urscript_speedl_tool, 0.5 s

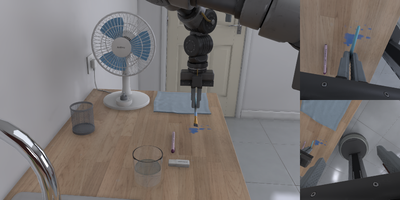R 335 125 1125, 0 100 0, 77 0 63, 110. L 162 399 928, 2 100 -4, 99 -2 -14, 5. Camera 507, 0 38 92, 100 0 0

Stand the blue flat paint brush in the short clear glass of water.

speedl(in_tool([0.000, 0.000, 0.000, 0.00, 0.00, 0.00]), a=5) # right
rq_move(0) # right
speedl(in_tool([-0.152, -0.063, -0.121, -0.04, 0.54, 0.12]), a=5) # left
rq_move(255) # left
